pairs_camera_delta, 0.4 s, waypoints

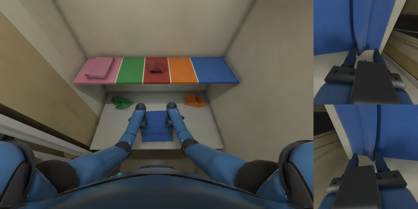R 115 217 876, 2 90 44, -3 -44 90, 50. L -113 226 868, 2 90 44, 4 44 -90, 50. Base. Head 0 54. Camera 1698, 0 -58 -81

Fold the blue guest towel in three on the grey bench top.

R: position x=-2 y=-25 z=+18 rotation rx=+2.5 ry=+0.0 rz=+0.0 | L: position x=-2 y=-24 z=+18 rotation rx=+2.7 ry=-0.3 rz=+0.2 | base forward=+0 left=+0 turn_left=+0.0
